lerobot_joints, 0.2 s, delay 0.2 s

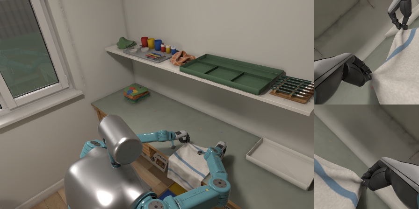R joints 88 20 -94 65 22 -40 74, 754 -100 869, 42 6 -91, 90 12 42, 0, tips 14 43 124, 22 48 125, 5 49 125. L joints 62 30 -58 87 14 -48 50, 695 143 855, 42 -8 -91, -89 16 -42, 0, tips 15 -46 122, 22 -57 126, 5 -47 121. Torso joints 232. Base. Camera -154 -616 1875, 54 66 -52, 74 -67 -9
{"right_j1.pos": 88.5, "right_j2.pos": 20.0, "right_j3.pos": -93.5, "right_j4.pos": 65.5, "right_j5.pos": 22.0, "right_j6.pos": -39.6, "right_j7.pos": 74.1, "right_grip.pos": 0, "right_thumb_x.pos": 13.9, "right_thumb_y.pos": 42.6, "right_thumb_z.pos": 123.7, "right_index_x.pos": 22.0, "right_index_y.pos": 48.3, "right_index_z.pos": 125.1, "right_middle_x.pos": 4.9, "right_middle_y.pos": 48.8, "right_middle_z.pos": 125.2, "left_j1.pos": 62.5, "left_j2.pos": 30.2, "left_j3.pos": -58.3, "left_j4.pos": 87.1, "left_j5.pos": 13.8, "left_j6.pos": -48.5, "left_j7.pos": 50.0, "left_grip.pos": 0, "left_thumb_x.pos": 15.2, "left_thumb_y.pos": -45.9, "left_thumb_z.pos": 121.9, "left_index_x.pos": 22.1, "left_index_y.pos": -57.4, "left_index_z.pos": 126.3, "left_middle_x.pos": 5.2, "left_middle_y.pos": -46.9, "left_middle_z.pos": 120.9, "t1.pos": 232.0, "forward.pos": 0.0, "left.pos": 0.0, "turn_left.pos": 0.0}

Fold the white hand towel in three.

{"right_j1.pos": 88.5, "right_j2.pos": 19.8, "right_j3.pos": -93.6, "right_j4.pos": 65.2, "right_j5.pos": 22.2, "right_j6.pos": -39.6, "right_j7.pos": 74.0, "right_grip.pos": 0, "right_thumb_x.pos": 21.2, "right_thumb_y.pos": 81.2, "right_thumb_z.pos": 100.5, "right_index_x.pos": 17.2, "right_index_y.pos": 20.7, "right_index_z.pos": 108.8, "right_middle_x.pos": 5.0, "right_middle_y.pos": 35.2, "right_middle_z.pos": 116.8, "left_j1.pos": 62.5, "left_j2.pos": 30.2, "left_j3.pos": -58.3, "left_j4.pos": 86.9, "left_j5.pos": 14.0, "left_j6.pos": -48.4, "left_j7.pos": 49.9, "left_grip.pos": 0, "left_thumb_x.pos": 20.5, "left_thumb_y.pos": -77.8, "left_thumb_z.pos": 102.3, "left_index_x.pos": 18.8, "left_index_y.pos": -27.1, "left_index_z.pos": 110.3, "left_middle_x.pos": 4.7, "left_middle_y.pos": -42.9, "left_middle_z.pos": 118.3, "t1.pos": 232.0, "forward.pos": 14.4, "left.pos": -0.9, "turn_left.pos": 0.0}
